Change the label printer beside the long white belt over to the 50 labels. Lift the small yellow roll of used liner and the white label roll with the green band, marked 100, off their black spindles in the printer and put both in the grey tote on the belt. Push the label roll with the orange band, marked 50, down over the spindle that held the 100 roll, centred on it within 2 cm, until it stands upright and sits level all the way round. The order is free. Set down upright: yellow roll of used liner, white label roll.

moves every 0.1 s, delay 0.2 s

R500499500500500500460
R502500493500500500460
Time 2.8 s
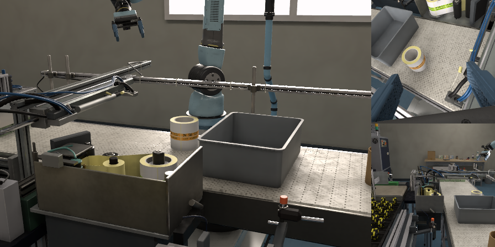C516 R443544713525564427403511477094e534471761

R504504482501501501460
R507508468501503501460
R510511457501504501467
R511513450501504501500
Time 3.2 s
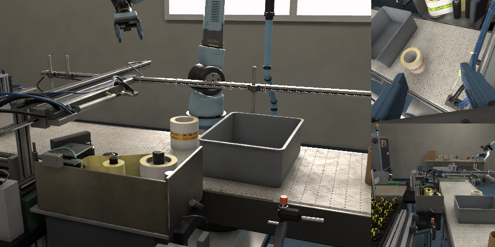C516 R444545708524565428403511478073e534471762

R511515448502504502500
R511515447502504502500
R512514447501504502500
R512514447501504501500
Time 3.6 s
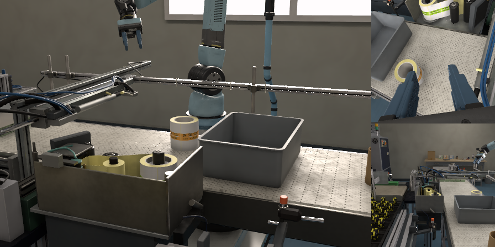C516 R450552686519567428402509483044e536471762

R512514447502504501500
R511514447502504502500
R511514447501505502500
R511515447501505502500
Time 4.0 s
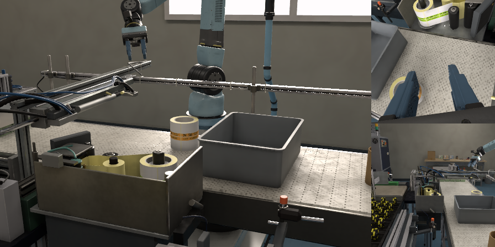C516 R455559664514569429401508489044e533471760

R511514447501504502500
R511514447501504502500
R511514447501504502500
R512514447501504501500
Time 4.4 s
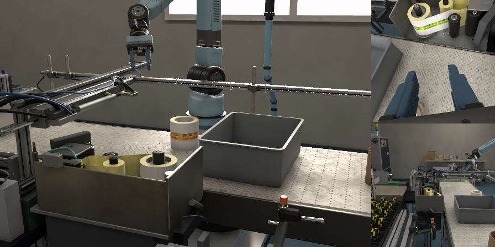C516 R461566641507571430400506495044e525470753

R512514447502504501500
R511514446502504502500
R511514446501504502500
R511515447501505502500
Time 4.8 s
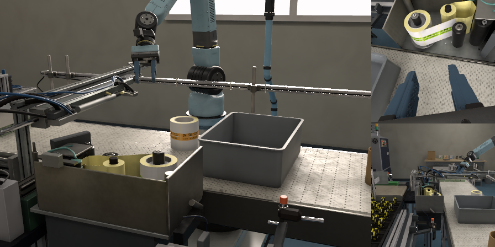C516 R466573618502573432400504501044e515471741

R512516448502506502500e481510459
R512518448502505502500e485513455
R511520448
R512522449
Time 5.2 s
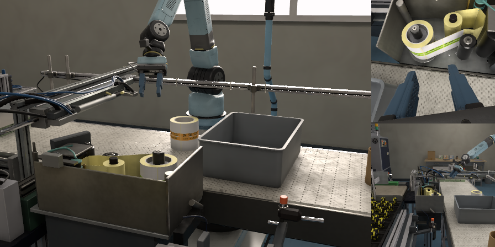C516 R472580596495575434400501508044e506474725

R511524451
R511525453500501500500
R510526456
R509522464
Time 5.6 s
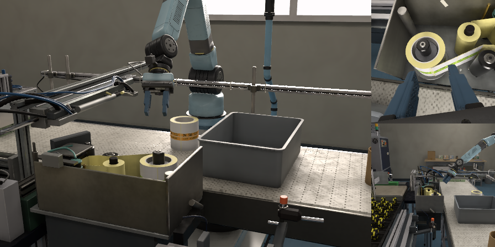C516 R477591574494576435400500510044e504481704

R505517475
R503508486
R501502494
hold
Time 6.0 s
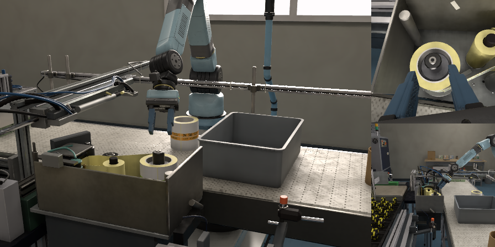C516 R481600561494576435401500510044e505490688

hold
hold
hold
R500497501
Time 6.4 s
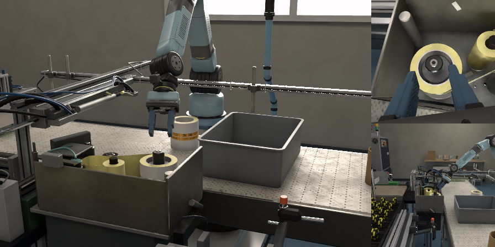C516 R481600560493576435401500510044e505491686

R500496502
hold
R500497501
hold
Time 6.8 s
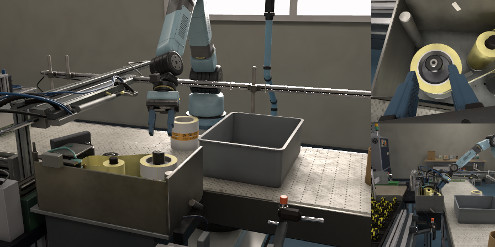C516 R481600560493576435401500510044e506490686

hold
R500506494
R499514486
R498521482
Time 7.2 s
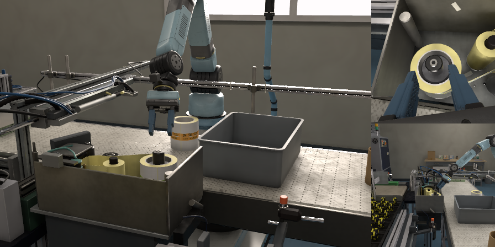C516 R481600560493576435401500510044e506490686

R498521483
R498521485
R499518489
R499515494
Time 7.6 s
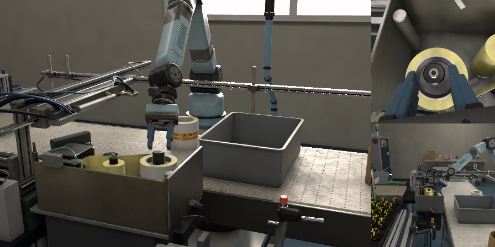C516 R480610552493576435401500510044e503496678

R500511498
R500506500
R500502501499500500522
R500501501
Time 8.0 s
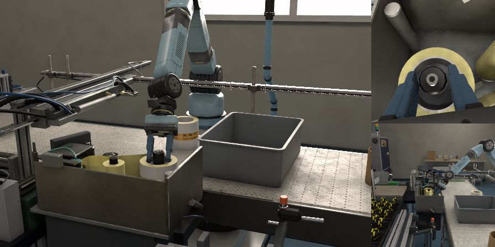C516 R480616550493576435401500510044e501501673

R500500501
hold
hold
hold
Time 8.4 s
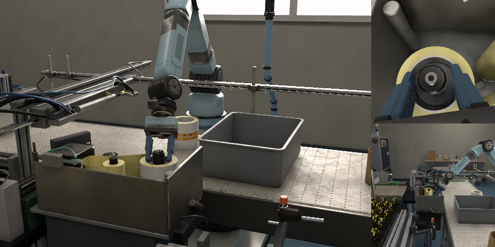C516 R480617550493575434401500511053e499502673

hold
hold
hold
hold
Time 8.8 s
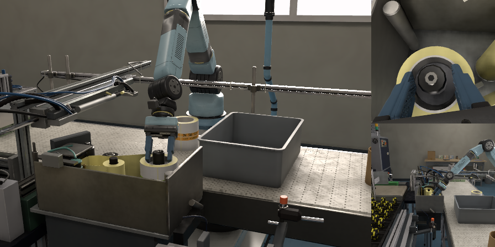C516 R480617550493575434401500511053e499502673

hold
hold
R501499500
R501493500
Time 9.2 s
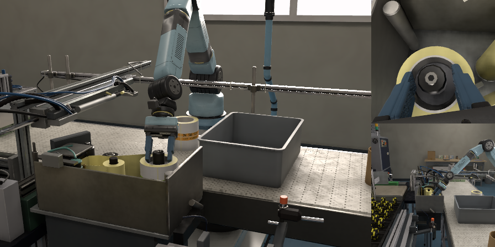C516 R480617550493575434401500511053e499502673

R501485500
R500470501
R501459501
R500449501
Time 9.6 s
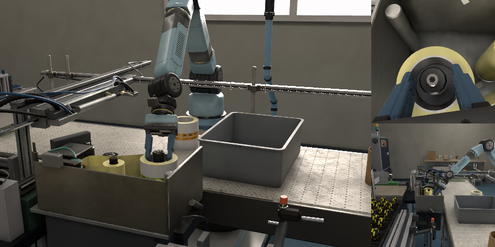C516 R480614550493576435401500510054e501501673

R500444500
R500441501
R501445501
R500456500e509490514
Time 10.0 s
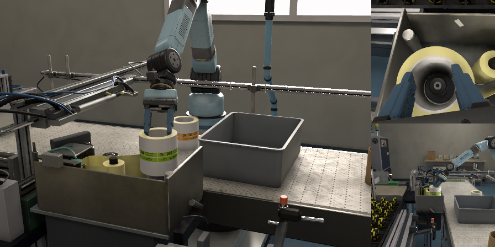C516 R480593550494576435401500510054e509494680

R500470500e504494509
R499483501e501497505
hold
hold
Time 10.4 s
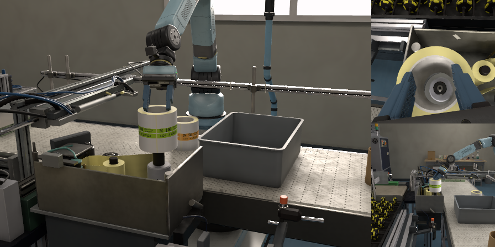C516 R480578550493576435401500510054e514490686

hold
hold
hold
hold
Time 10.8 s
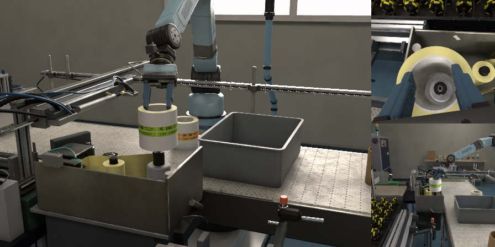C516 R480578550493576435401500510054e514490686

hold
hold
hold
hold
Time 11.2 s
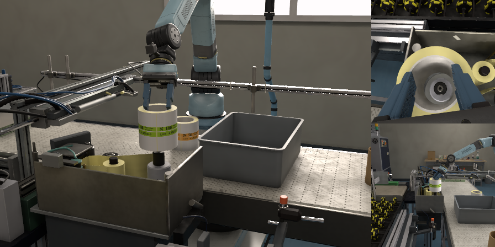C516 R480578550493575435401500510054e514490686

hold
hold
hold
hold
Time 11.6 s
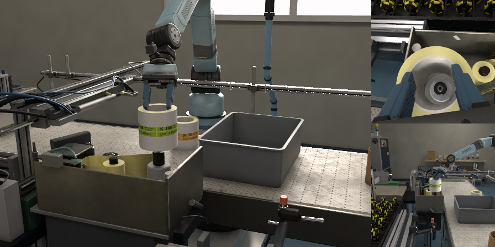C516 R480578550493575435401500510054e514490686

hold
hold
hold
hold
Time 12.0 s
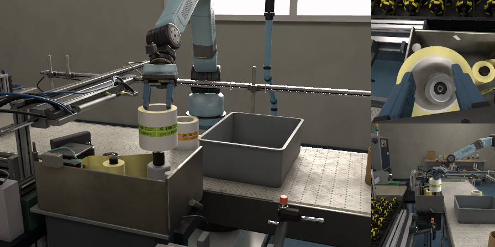C516 R480578550493575435401500510054e514490686

hold
hold
hold
hold
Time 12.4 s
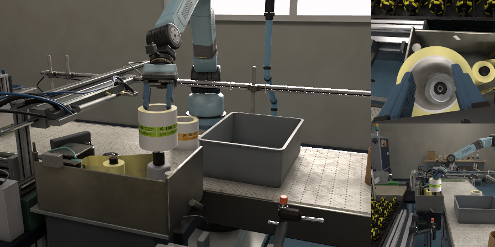C516 R480578550493575435401500510054e514490686

hold
hold
hold
hold
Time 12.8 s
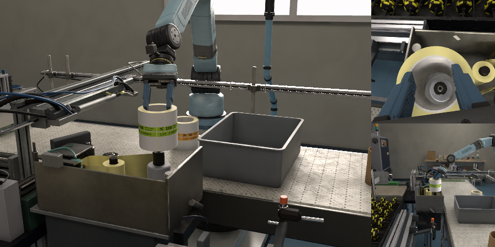C516 R480578550493575435401500510054e514490686

hold
hold
hold
hold
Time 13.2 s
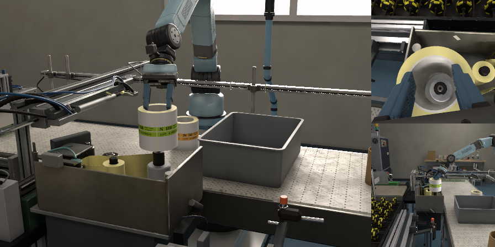C516 R480578550493575435401500510054e514490686

hold
hold
hold
hold
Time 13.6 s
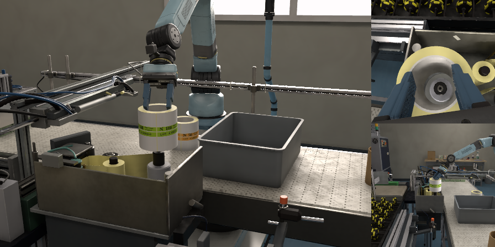C516 R480578550493575435401500510054e514490686

hold
hold
hold
hold
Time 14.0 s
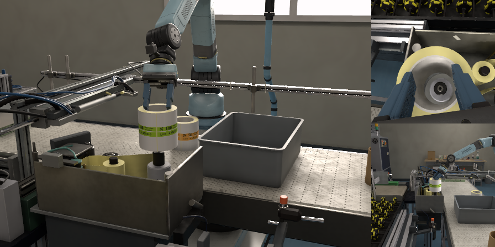C516 R480578550493575435401500510054e514490686

hold
hold
hold
hold
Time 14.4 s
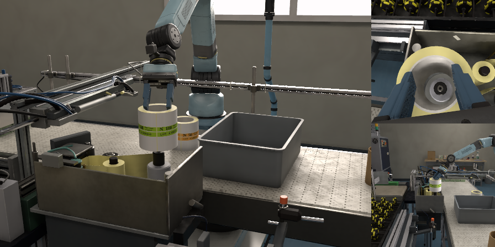C516 R480578550493575435401500510054e514490686

R506496506500499500500
R513496512500497501500
R523496520500495501500
R530497526500494500500
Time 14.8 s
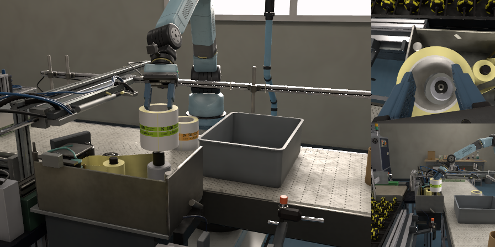C516 R482578551494576435400500509054e514489687

R539496532500492499500
R543496536499491500500
R545496539500491500500
R546497539500491500500
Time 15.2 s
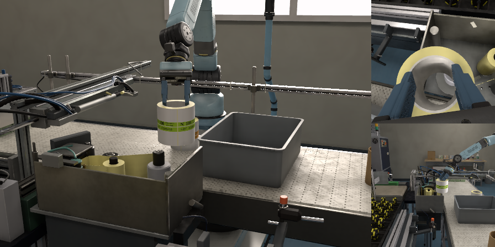C516 R495578563501575434400500499054e515483697

R545497538500490500500
R545497538500490500500
R545497538500490500500
R546497539500490500500
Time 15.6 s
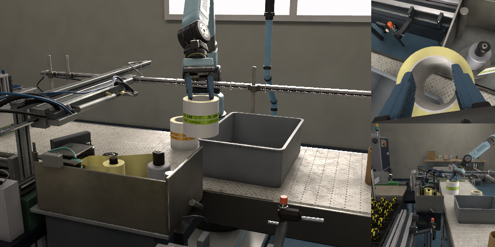C516 R514578580509575435401500485054e517477712

R545497539500491500500
R545497538500491500500
R545497538500490500500
R544497538500490500500
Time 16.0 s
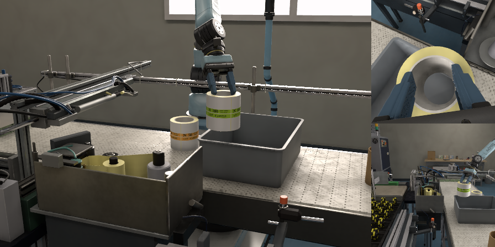C516 R533578597518575437404499472054e520473726

R545500538500489500500
R544507537500487500500
R540518534500490500500
R533526529500494500500
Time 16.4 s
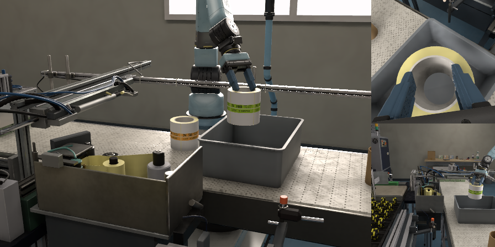C516 R552579614528575440410499457054e524471738

R521527519501496500500
R510523510
R505520505500500499500
R505520505
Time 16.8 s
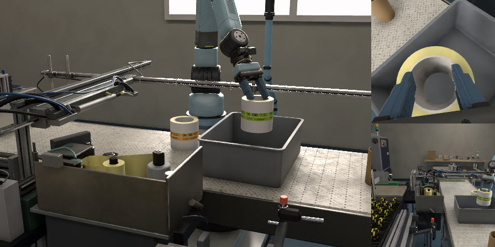C516 R564590624533576443414499449054e525471738

R504521505
R503523504
R501525502
R500526501
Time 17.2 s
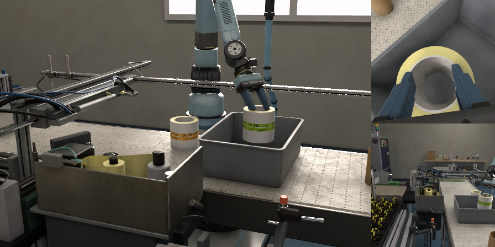C516 R565600626533575443414500449054e524472731

R500523501
R500520501
R500517501
R500512501
